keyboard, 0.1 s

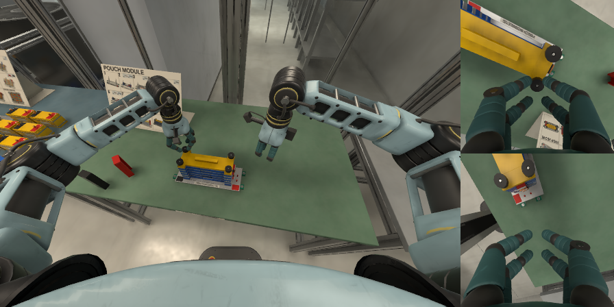R 119 401 290, 0 100 0, 48 0 88, 13, tips 19 -15 131, 19 15 131, -19 15 131, -19 -15 131. L -179 459 367, 0 100 0, -97 0 -26, 15, tips 19 15 131, 19 -16 131, -19 -15 131, -19 15 131. Base. Head 0 54. Camera 623, 0 82 58, 100 0 0

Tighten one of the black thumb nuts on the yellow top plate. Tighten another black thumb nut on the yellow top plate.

R> a11 f3 s1 q7 L> x1
